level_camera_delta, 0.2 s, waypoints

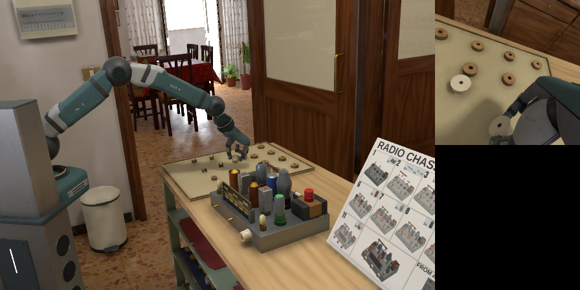R 28 547 1461, -23 95 20, 97 24 -4, 15, tips 15 26 124, 15 66 125, 7 44 63. Base. Camera 1422, -3 32 95, 100 8 0

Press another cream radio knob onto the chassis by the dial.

R504501495491488508486t501509498i501491498m500500500 B500500500
